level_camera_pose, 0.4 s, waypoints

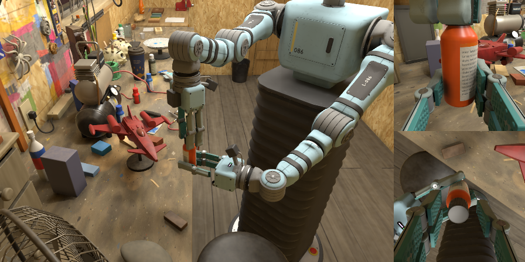R -19 426 604, 2 100 -6, -56 6 83, 44. L -19 507 600, -89 5 45, 45 4 89, 33. Camera 687, 0 56 83, 100 -1 0
R495607401502600494444506583044 L495627400411505545545504589033

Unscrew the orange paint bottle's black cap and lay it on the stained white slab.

R495607401502600494528505596044 L495627400411505545545504589000
